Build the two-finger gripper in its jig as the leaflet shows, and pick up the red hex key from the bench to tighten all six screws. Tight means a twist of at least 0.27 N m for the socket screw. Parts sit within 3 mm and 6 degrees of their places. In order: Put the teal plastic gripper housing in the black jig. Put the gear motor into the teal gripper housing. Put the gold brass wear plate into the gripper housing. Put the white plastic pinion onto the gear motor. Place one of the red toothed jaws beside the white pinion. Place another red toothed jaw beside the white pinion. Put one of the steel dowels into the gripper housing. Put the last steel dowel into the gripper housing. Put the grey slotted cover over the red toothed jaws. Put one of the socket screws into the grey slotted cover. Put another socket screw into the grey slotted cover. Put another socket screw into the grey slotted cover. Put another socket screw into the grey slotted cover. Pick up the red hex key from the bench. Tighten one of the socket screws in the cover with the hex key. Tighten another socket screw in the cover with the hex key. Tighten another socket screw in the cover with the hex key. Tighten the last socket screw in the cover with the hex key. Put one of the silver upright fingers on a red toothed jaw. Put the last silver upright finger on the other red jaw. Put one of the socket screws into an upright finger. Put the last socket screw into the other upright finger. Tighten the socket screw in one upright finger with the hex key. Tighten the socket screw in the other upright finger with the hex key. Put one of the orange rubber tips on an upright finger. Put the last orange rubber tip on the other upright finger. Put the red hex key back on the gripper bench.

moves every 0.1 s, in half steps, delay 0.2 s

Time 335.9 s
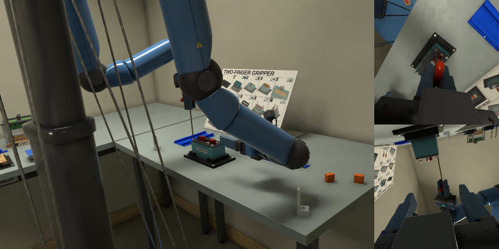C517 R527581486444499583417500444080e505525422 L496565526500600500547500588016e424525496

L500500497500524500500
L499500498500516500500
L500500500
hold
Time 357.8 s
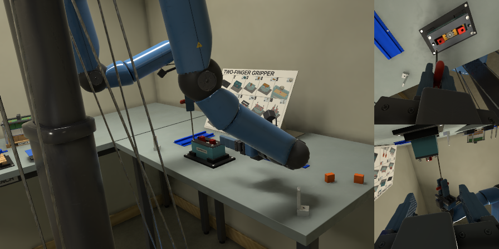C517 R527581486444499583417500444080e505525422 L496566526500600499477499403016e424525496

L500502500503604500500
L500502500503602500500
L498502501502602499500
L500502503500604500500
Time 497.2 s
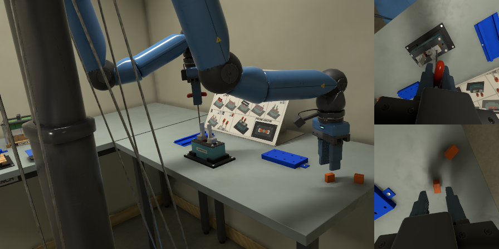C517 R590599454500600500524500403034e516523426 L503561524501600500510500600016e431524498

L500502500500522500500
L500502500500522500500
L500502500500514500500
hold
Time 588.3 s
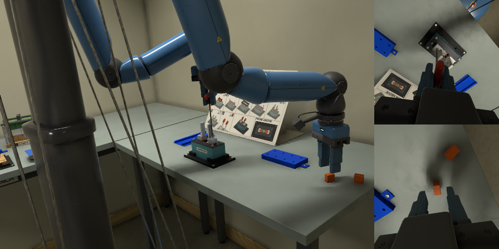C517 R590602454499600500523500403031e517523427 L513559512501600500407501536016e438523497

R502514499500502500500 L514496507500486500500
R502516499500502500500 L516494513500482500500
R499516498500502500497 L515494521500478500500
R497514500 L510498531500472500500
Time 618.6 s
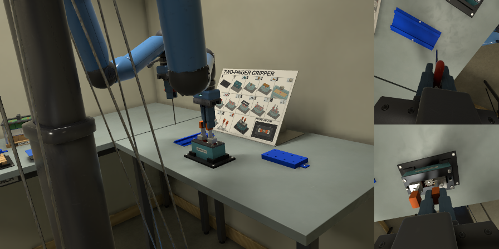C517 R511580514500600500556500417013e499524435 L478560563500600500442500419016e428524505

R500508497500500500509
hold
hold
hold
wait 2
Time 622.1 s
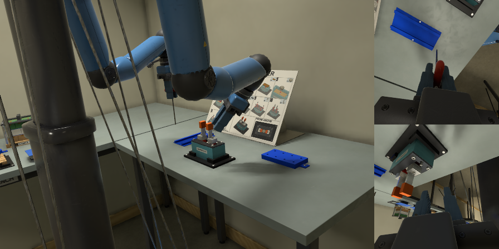C517 R516576497440578516503523403027e501525425 L478560564500600500442500419016e428524505

R503504497505524525500 L519500489500492500500
R506502498506526523500 L534500482500490500500
R508502501506526523500 L546502477500486500500
R511502501506526523500 L557502471500482500500
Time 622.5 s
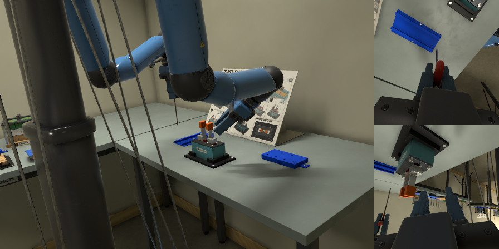C517 R517577496431565531480524405032e500525423 L481561562500600500445500417016e429524505

R513502503507526520500 L563502466499480498500
R513500503507526520500 L566502463499478498500
R515500503508526522500 L566502463500478500500
R517500502508526522500 L566504463500478500500
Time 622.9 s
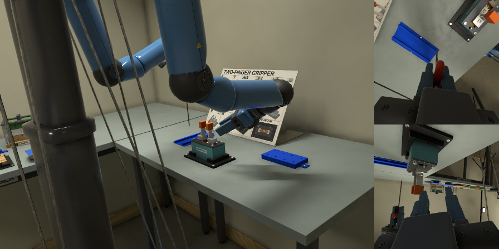C517 R520577496429549551454523414032e499525421 L496561554500600500459500409016e435523506

R517500502508526519500 L563504463499478498500
R518500500508528519500 L558506460499476498500
R521500501508528519505 L553512454500476500500
R524498501508528519500 L549514449500476500500
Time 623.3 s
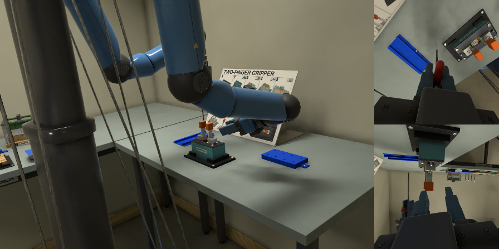C517 R523578497433535566437520425032e499525421 L509562547500600500474500403016e441521507

R527500498508528519500 L545514444499474498500
R529500497508528519500 L544514443499474498500
R530500496510528518500 L546516443499476498500
R530500493510528518500 L545516442500476500500
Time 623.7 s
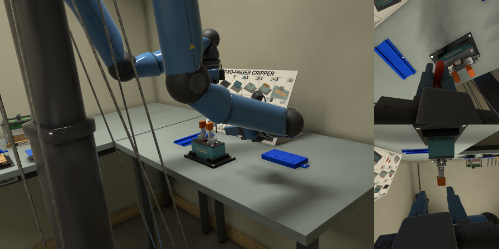C517 R530578496447520583418512444037e498525420 L521566534500600500496500400016e447520505

R530502493510528518500 L544516443500474500500
R528502493508524516500 L538514442499476498500
R525500492507520512503 L531510443499480498500
R518500493505516509500 L524506444500486500500
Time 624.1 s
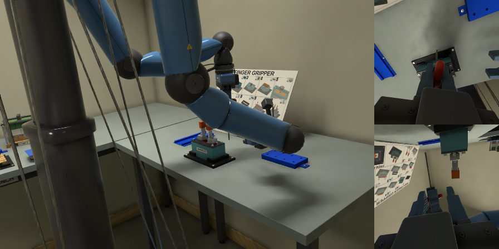C517 R536578495461508592408505461037e498525420 L529570522500600500513500401016e452518502

R512500495502512506500 L519504442500488500500
R506500498503506503500 L515504446500488500500
R502500499501502502503 L513502450500490500500
R500500500500500500496 L513500456
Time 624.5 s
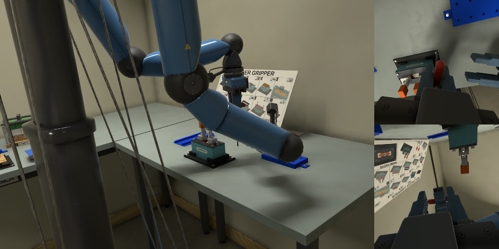C517 R539578494472502596404500472040e497525419 L535571508500600500525500403016e456517498

L512498461499498498500
L510498465
L510500468
L508500472
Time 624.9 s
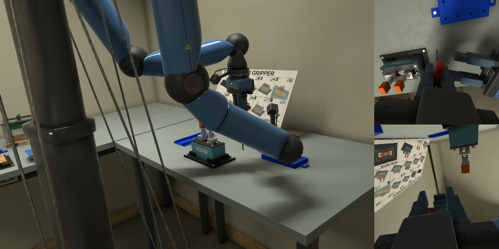C517 R539578494472502596404500472036e497525419 L537571500500600500528500404016e457516496

L506500476
L504498483
L504498489
L502500493
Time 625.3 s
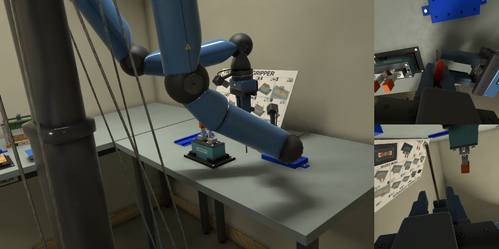C517 R539578494472502596404500472036e497525419 L539571494500600500528500404016e459515493

hold
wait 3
R500500500500500500490
R498500501
hold
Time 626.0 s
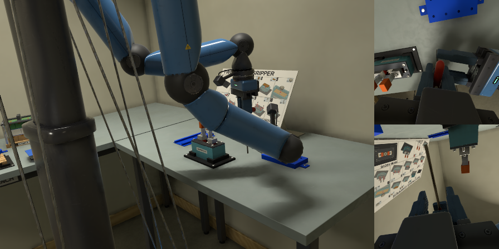C517 R539578494472502596404500472036e497525419 L539572493500600500528500404016e459515493

hold
hold
hold
R500498500500500500490
R498500501
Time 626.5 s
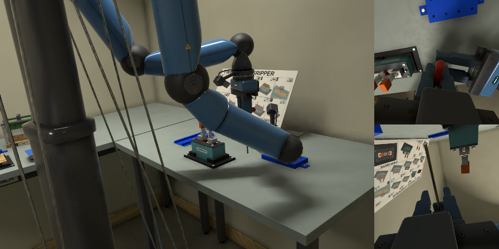C517 R539578494472502596404500472026e497525419 L539572493500600500528500404016e459515493

R498500501
hold
hold
hold
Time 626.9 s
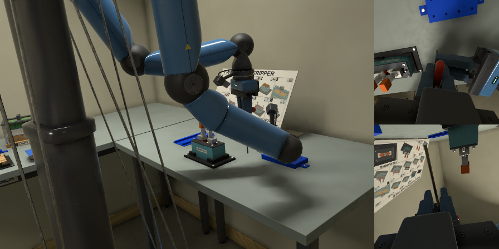C517 R539578494472502596404500472016e497525419 L539572493500600500528500404016e459515493

R500500500500500500484
hold
hold
hold
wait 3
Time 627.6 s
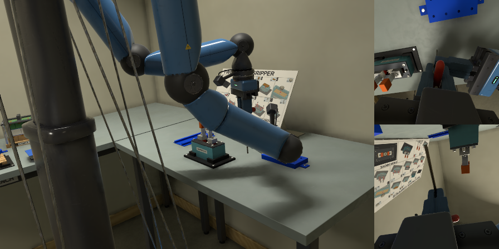C517 R539578494472502596404500472003e497525419 L539572493500600500528500404016e459515493

hold
L500500500500500500520
hold
hold
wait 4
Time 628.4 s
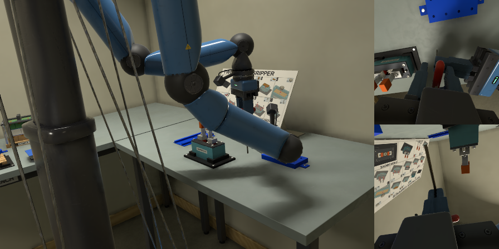C517 R539578494472502596404500472003e497525419 L539572493500600500528500404036e459515493

hold
L498482501
L498464501500500500504
L500458500
L500460500501500502506
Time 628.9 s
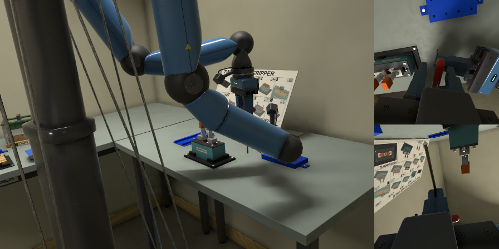C517 R539578494472502596404500472003e497525419 L539568493500600500528500404036e459515493

L500462500
L500466500500500500500
L500478500
hold
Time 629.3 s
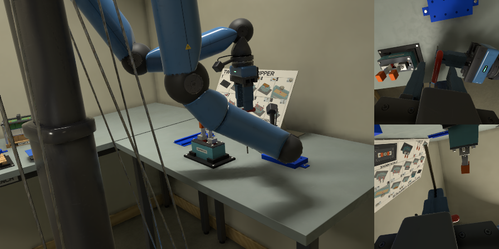C517 R539578494472502596404500472003e497525419 L539559493500600500528500404042e460515493

hold
hold
L491500508500500500504
L481500518500502500500
L469500528
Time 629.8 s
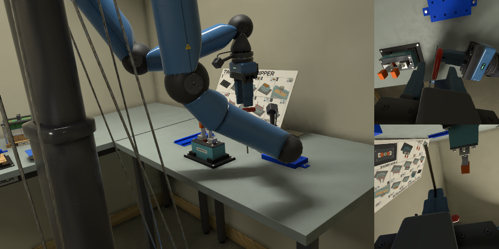C517 R539578494472502596404500472003e497525419 L539558493500600500528500404042e460514493

L460498539500504500507
L450498549500504500500
L442498556500504500503
L441500557500504500500
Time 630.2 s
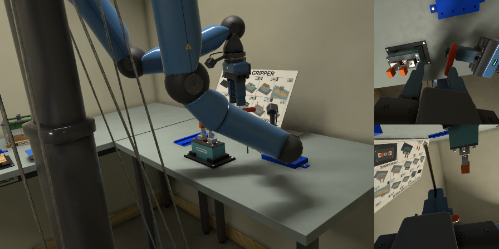C517 R539578494472502596404500472003e497525419 L532558501500600500526500403049e452518496

L442500559500506500503
L442500559501506502500
L441500557501504502503
R501498502497498497500 L442500559501504502500
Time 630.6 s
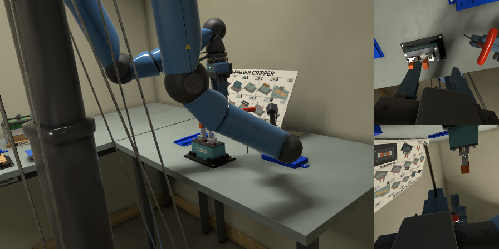C517 R539578494472502596404500472003e497525419 L520558512501600499522499403055e444521498

R505496503495494491500 L442502559500506500503
R508496504493490488500 L442502559500506500500
R512498505492486484500 L445500559501504502503
R516498507491482479500 L445498559501504502500
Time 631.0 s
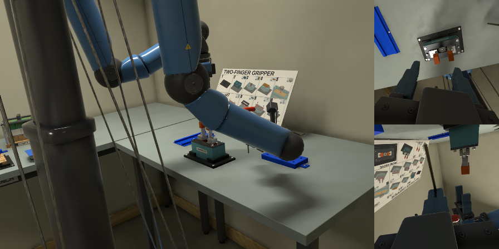C517 R540578495469506595405503469003e498525420 L505558527501600499518499402061e433524499

R521498506488480476500 L445498559501506502503
R522498505487480475500 L444500557501506502500
R524498506487480475500 L444500557501504502500
R524500506487478475500 L448500554500504500500
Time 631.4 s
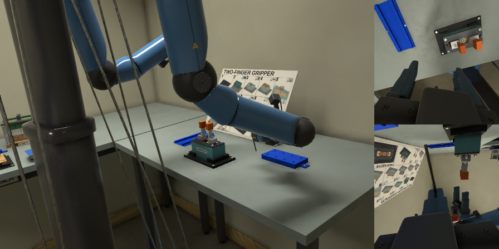C517 R543578496459518590411513457003e502525421 L495558539500600499515499401067e429524500

R524502506488478476500 L457500546500504500503
R526502507490480475500 L470500533501504502500
R529502504490478475500 L480500522
R531502506490478475500 L491500510
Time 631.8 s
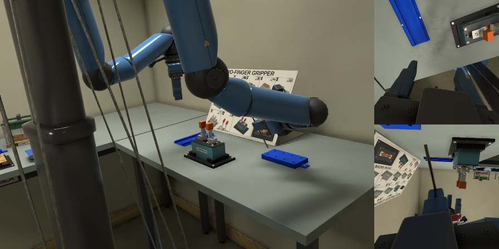C517 R549578497450537578424526440003e511524425 L483558551501600499511499401070e426524501

R532502504490478475500
R532502504488480473500
R535502507488480473500
R536502509490478475500
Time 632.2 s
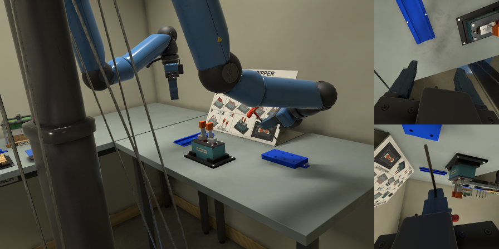C517 R555578498447551568440533427003e517522428 L481558553500600500510500401070e426524501

R536500509490478475500
R539500509490478475500
R539500509490478475500
R540498511490478475500
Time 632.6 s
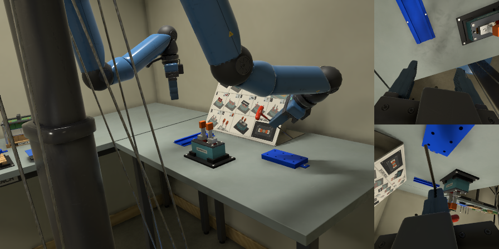C517 R563579500449567554460537416003e524520433 L481558553500600500510500401070e426524501

R540496514490478475500
R541496515488478476500
R544496515490478475500
R545494517490478475500
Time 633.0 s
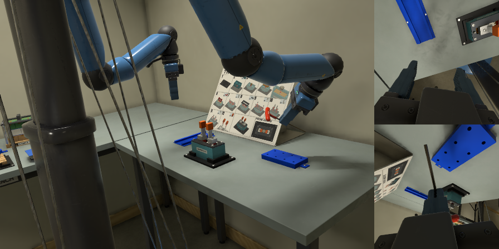C517 R572579503454580540482535408003e531516440 L481558553500600500510500401070e426524501

R544492518490478475500
R545488520490478475500
R545486520490478475500
R546484521488480476500
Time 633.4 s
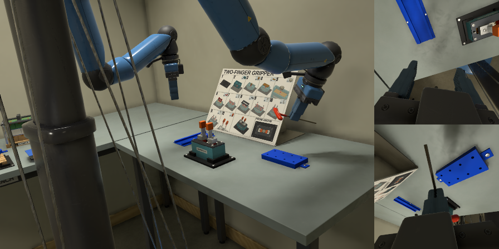C517 R582577507465590525504529404003e537510447 L481558553500600500510500401070e426524501

R545482523488480476500
R546478524488478473500
R545476525488478473500
R539476525489482478500
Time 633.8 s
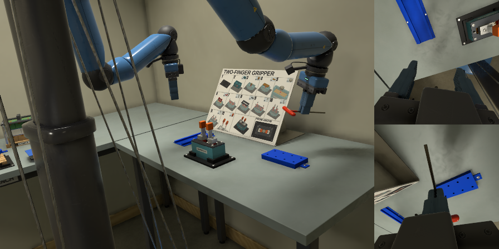C517 R593574511479597512525517405003e542504455 L481558553500600500510500401070e426524501

R534478522490484482500
R526482515494488487500
R516486510495492491500
R508492504
